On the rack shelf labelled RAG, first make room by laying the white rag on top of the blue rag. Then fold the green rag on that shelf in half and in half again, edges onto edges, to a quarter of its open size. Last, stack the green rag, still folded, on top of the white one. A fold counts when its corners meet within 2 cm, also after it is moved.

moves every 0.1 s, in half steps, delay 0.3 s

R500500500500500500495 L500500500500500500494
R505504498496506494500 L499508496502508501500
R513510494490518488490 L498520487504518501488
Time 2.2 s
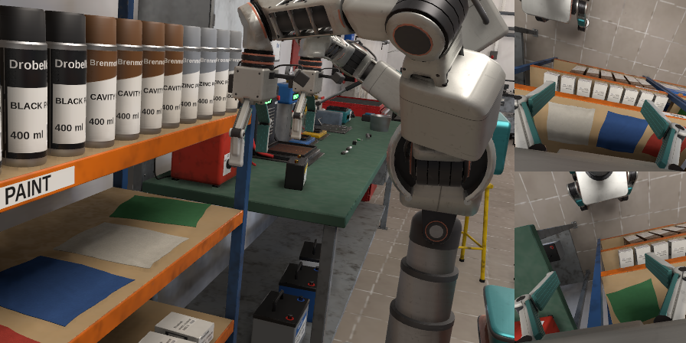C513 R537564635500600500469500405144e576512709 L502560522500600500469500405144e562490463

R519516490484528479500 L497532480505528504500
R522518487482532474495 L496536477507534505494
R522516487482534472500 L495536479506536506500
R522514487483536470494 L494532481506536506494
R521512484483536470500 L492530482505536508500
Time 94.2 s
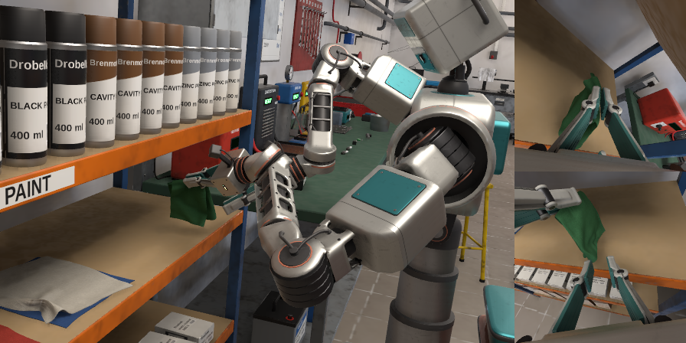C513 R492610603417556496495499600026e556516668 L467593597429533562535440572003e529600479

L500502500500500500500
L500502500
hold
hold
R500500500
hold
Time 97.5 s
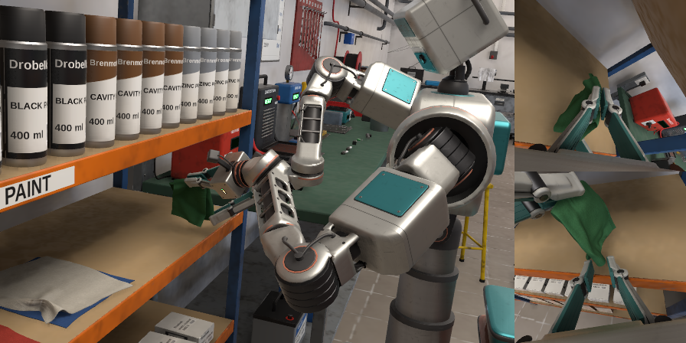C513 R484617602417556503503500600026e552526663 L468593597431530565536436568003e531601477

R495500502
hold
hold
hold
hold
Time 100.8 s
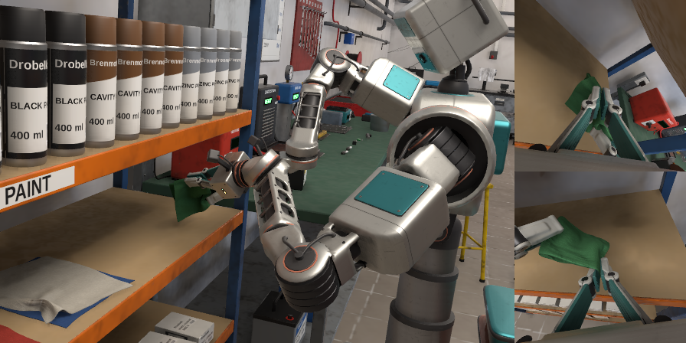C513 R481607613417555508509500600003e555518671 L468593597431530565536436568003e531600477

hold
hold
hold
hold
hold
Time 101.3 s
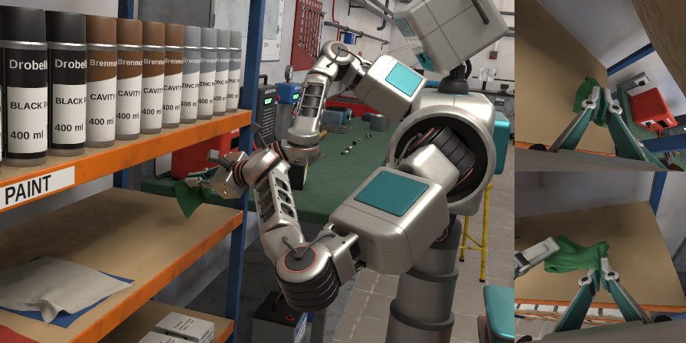C513 R481600618416553510512500599003e558514675 L468593598431530566536436567003e531601477

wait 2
L498498499487504508500
R500500500 L499498502472506518500
L501496503461510524500
L501496503458512527500
L501494503456512527500
L501494504456512527500
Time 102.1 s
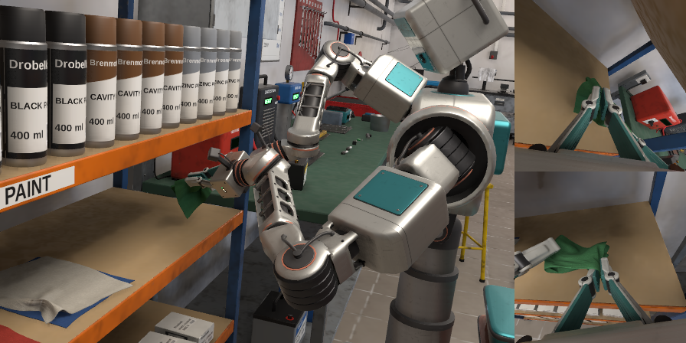C513 R481600618416553510512500599003e558514674 L468593598431531565539440570003e530599477

L501494504456512527500
L501494504456512527500
L501494503456512527500
L501494503456512527500
L499496502467510520500
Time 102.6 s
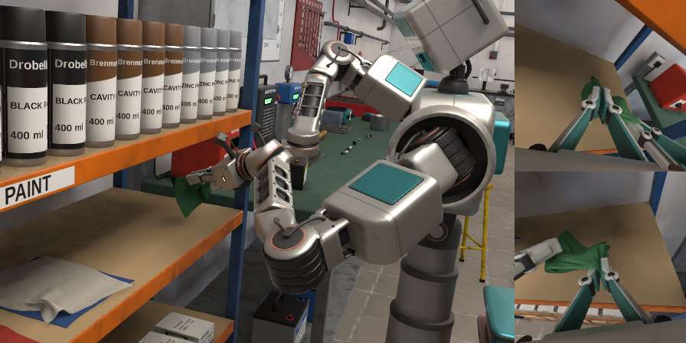C513 R481600618416553510512500599003e558514674 L469592599430537561553470579003e525593479

hold
hold
L499500497
hold
hold
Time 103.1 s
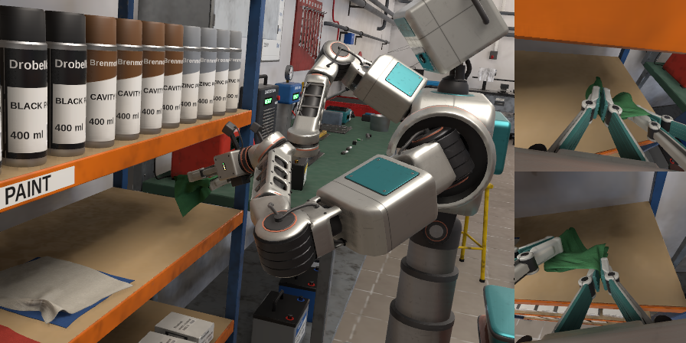C513 R481600618416553510512500599003e558514674 L469591600428540557561499579003e520588482

R503520491
R506538479499498497500e487520478
R507554464499496496500e482530468
R504556455
R502556448499496496500
R498550446499496497510
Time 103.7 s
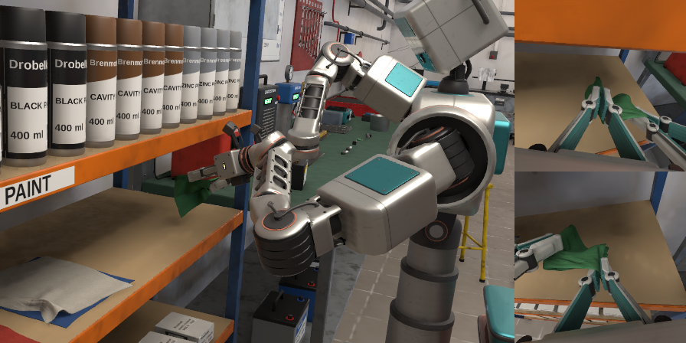C513 R481602617416553510512500599003e557515673 L469591600428541556562500579003e520587482

R501538462499496497500
R502524482499496497524
R504514501
R505510508500500500500
R514516507
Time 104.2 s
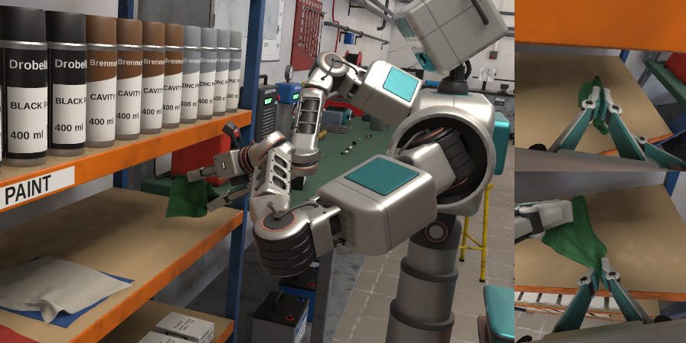C513 R481612607417556508509500600011e553523665 L469591600428541556562500579003e520587482

R524524504500504500500
R543522505500506500500
R558514510501510498500e502488482
R571504515501512498500e504482489
R574496518499512496500e506482496
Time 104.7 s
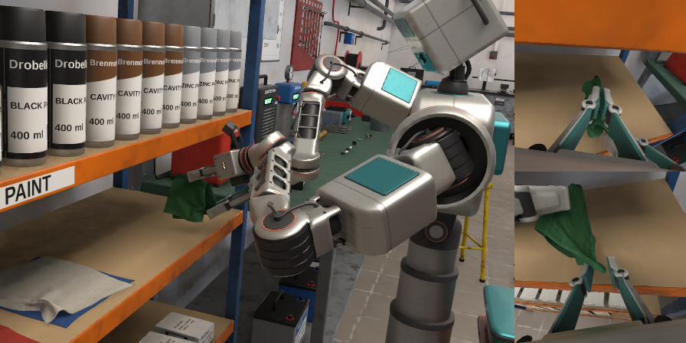C513 R483615608417556507509500600027e553524665 L469591600428541556562500579003e520587482

R557494514499510497500e504488499
R532496512
hold
hold
hold
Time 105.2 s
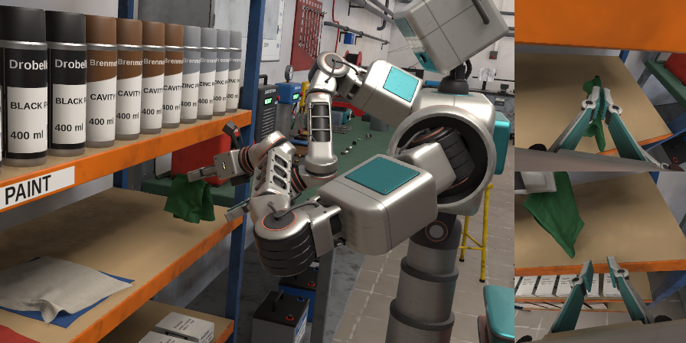C513 R496616610419557513516500599027e553522664 L469591600428541556562500579003e520587482

hold
hold
hold
hold
hold
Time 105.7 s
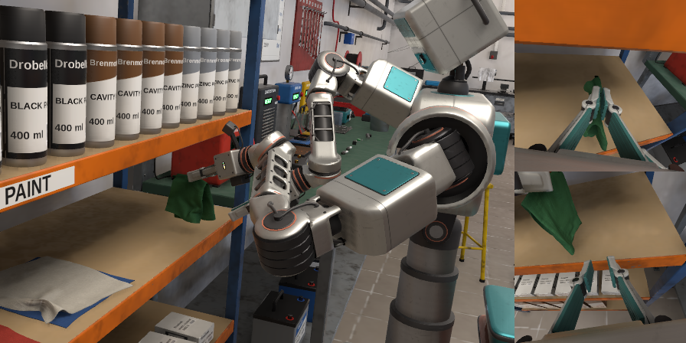C513 R498616611419557514517500599027e554522664 L469591600428541556562500579003e520587482

hold
hold
hold
hold
L495500479499486497500
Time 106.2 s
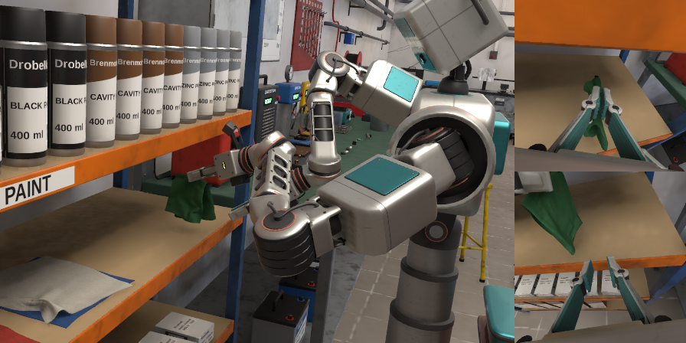C513 R498616611419557514517500599027e554522664 L469591600428541556562500579003e520587482

L488500457496470494500
L486500440495460492500
L483500434495454490500
L483498430495452490500
L483498436495454492500
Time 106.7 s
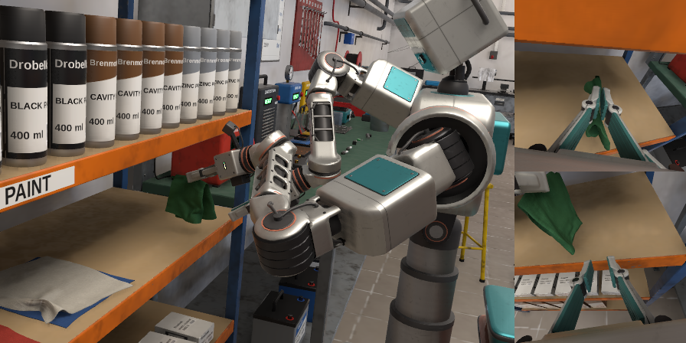C513 R498616611419557514517500599027e554522664 L468591597426542552557500582003e520588483

L493496472496466494500
L502498501
L495498483
L484500450
L492500474
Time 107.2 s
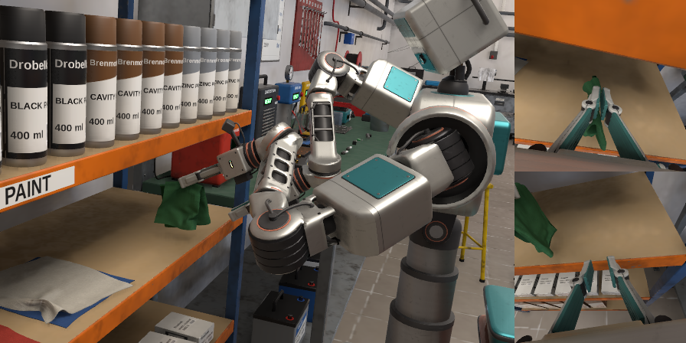C513 R498616611419557514517500599027e554522664 L465591585417548527531500595003e518589488

L509500522
R500500500 L505500517
L490500475
L490500464
L501500492
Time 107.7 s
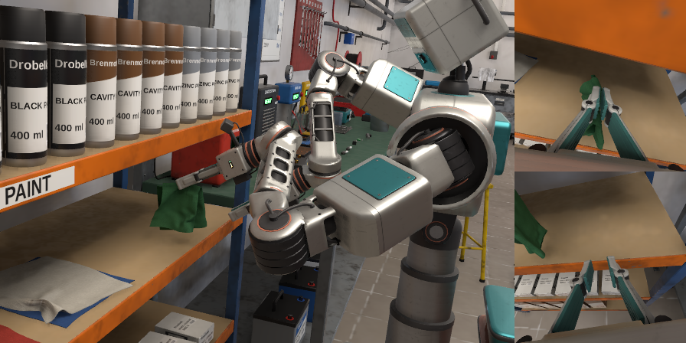C513 R498616611419557514517500599027e554522664 L465591582416549524528500596003e518589488

L507500522
hold
hold
hold
hold
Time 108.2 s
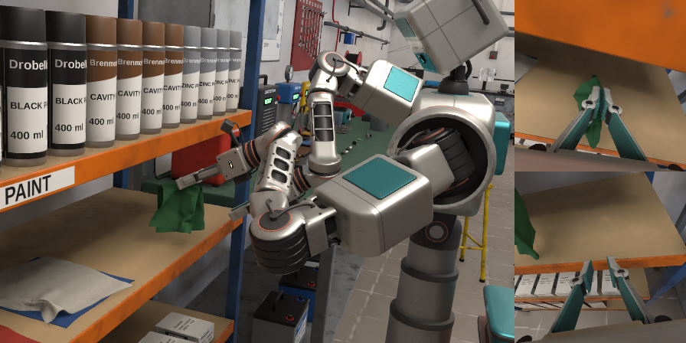C513 R498616611419557514517500599027e554522664 L465591582416549524528500596003e518588487

hold
hold
hold
hold
hold
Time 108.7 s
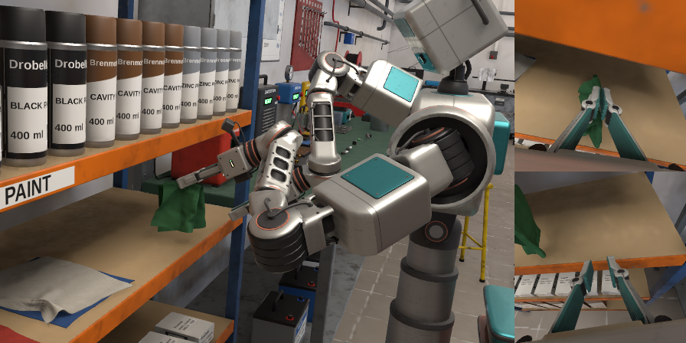C513 R498616611419557514517500599027e554522664 L465591583416549524527500596003e518589489

hold
hold
hold
hold
hold
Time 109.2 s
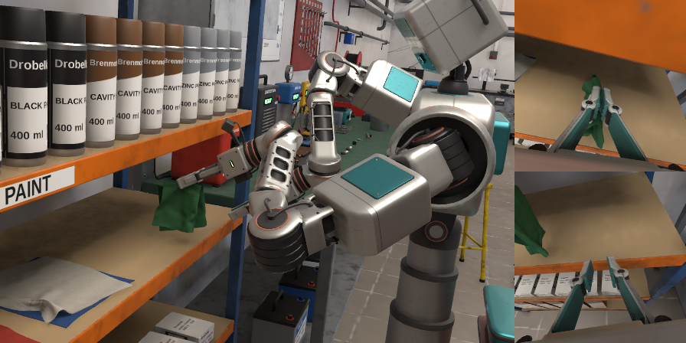C513 R498616611419557514517500599027e554522664 L465591583416549524527500596003e518589489

hold
hold
hold
hold
hold
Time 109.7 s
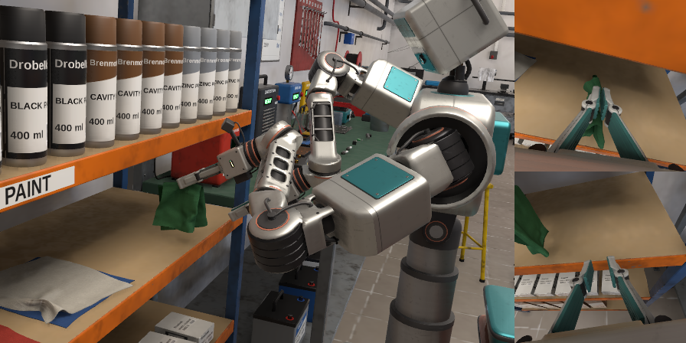C513 R498616611419557514517500599027e554522664 L465591583416549524527500596003e518589489

hold
hold
hold
hold
hold
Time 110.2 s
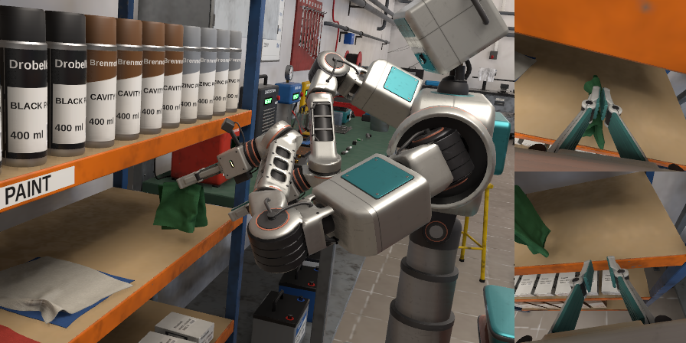C513 R498616611419557514517500599027e554522664 L465591583416549524527500596003e518589489

hold
hold
hold
hold
hold
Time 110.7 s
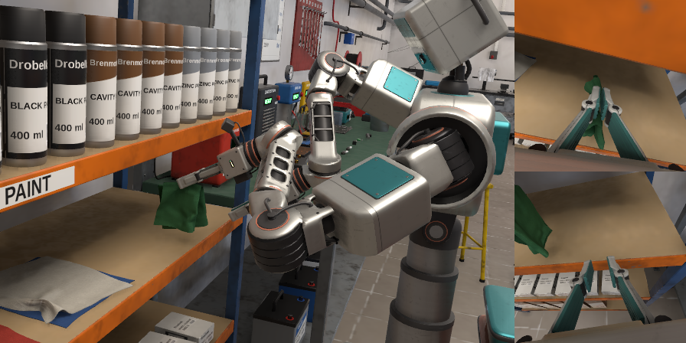C513 R498616611419557514517500599027e554522664 L465591583416549524527500596003e518589489

hold
hold
hold
hold
hold
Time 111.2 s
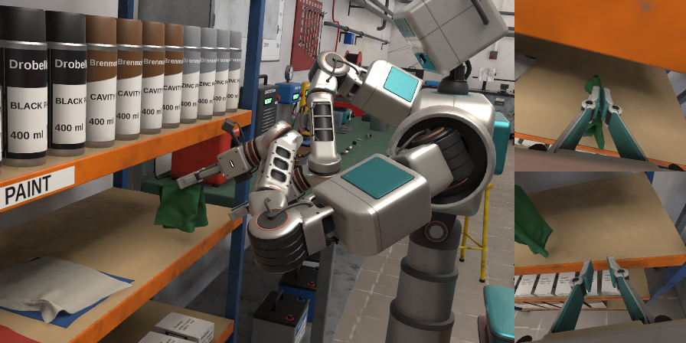C513 R498616611419557514517500599027e554522664 L465591583416549524527500596003e518589489

hold
L491508488506502502500
L482518474511504504500
L470532455519508505500
L462542441526510505500
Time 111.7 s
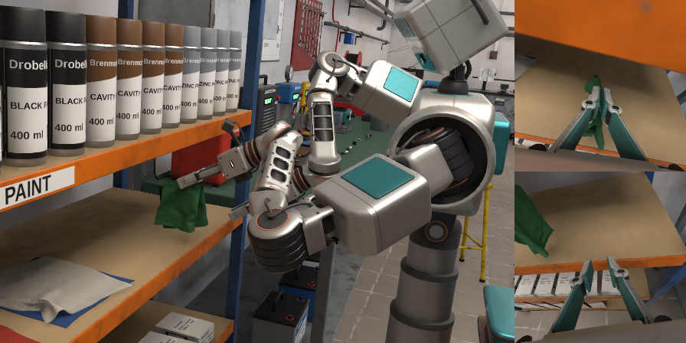C513 R498616611419557514517500599027e554522664 L465591583416549524527500596003e518589489

L454552432532512501500
L451560429536514496500
L448566426535514487500
L448572426533516478500
L451574431530518470500
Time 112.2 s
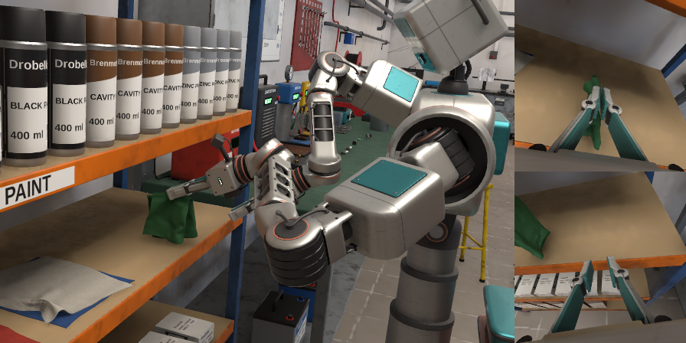C513 R498616611419557514517500599027e554522664 L459597575416543533531488594003e527588472

L455572437528518465500
L459564443523518466500
L463554448520516469500
L467538452515512478500
L471526456507508486500
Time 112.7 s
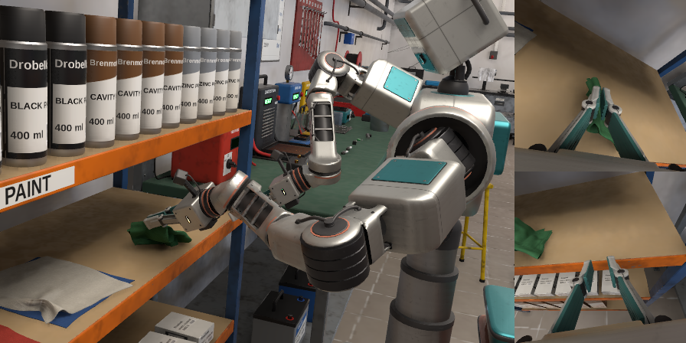C513 R498616611419557514517500599027e554522664 L449612561428546552537463585003e539580454

L480514467
hold
L496504494500502500500
hold
hold
